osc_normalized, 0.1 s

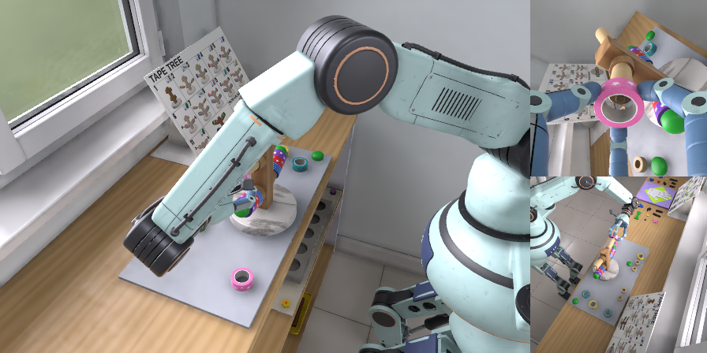R 441 146 219, 2 -97 -25, -11 25 -96, 38, tips 0 -26 145, 23 14 145, -23 14 145. Base. Camera 147 674 708, 31 -71 -63, -92 -40 -1

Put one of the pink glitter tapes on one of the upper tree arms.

[0.002, -0.053, -0.019, 0.000, 0.000, 0.000, 0.68, 0.000, 0.000, 0.000, 0.000, 0.000, 0.000, 0.000, 0.000, 0.000, 0.000, 0.000, 0.000]
